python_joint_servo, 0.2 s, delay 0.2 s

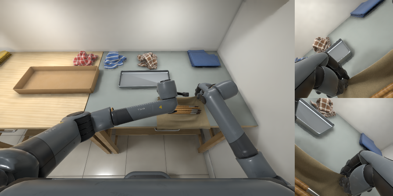R joints 1 31 -12 110 17 -67 23, 548 -297 41, 0 0 -100, 100 0 0, 0, tips 18 47 120, 25 59 124, 6 54 123, -14 43 57. L joints 44 12 -68 86 9 -80 78, 552 -96 43, 0 0 -100, -100 0 0, 0, tips 18 -48 120, 25 -59 125, 6 -54 123, -14 -43 56. Torso joints 664. Base. Head 0 54. Camera 123 0 628, 58 0 -81, 0 -100 0
right.servo_j([0.012, 0.536, -0.217, 1.927, 0.300, -1.177, 0.395])
right.gripper.move(0.000)
right.move_thumb(0.018, 0.047, 0.120)
right.move_index(0.025, 0.059, 0.124)
right.move_middle(0.006, 0.054, 0.123)
right.move_ring(-0.014, 0.043, 0.057)
left.servo_j([0.767, 0.218, -1.187, 1.508, 0.150, -1.402, 1.369])
left.gripper.move(0.000)
left.move_thumb(0.018, -0.048, 0.120)
left.move_index(0.025, -0.059, 0.125)
left.move_middle(0.006, -0.054, 0.123)
left.move_ring(-0.014, -0.043, 0.056)
torso.move(0.664)
base.move(0.000, 0.000, 0.000)
head.move(0.000, 0.949)

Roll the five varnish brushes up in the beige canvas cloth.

right.servo_j([0.030, 0.539, -0.214, 1.924, 0.308, -1.191, 0.395])
right.move_thumb(0.021, 0.072, 0.106)
right.move_index(0.024, 0.041, 0.116)
right.move_middle(0.006, 0.041, 0.115)
left.servo_j([0.777, 0.217, -1.174, 1.506, 0.160, -1.406, 1.357])
left.move_thumb(0.022, -0.073, 0.106)
left.move_index(0.023, -0.037, 0.116)
left.move_middle(0.006, -0.041, 0.116)
left.move_ring(-0.013, -0.042, 0.056)
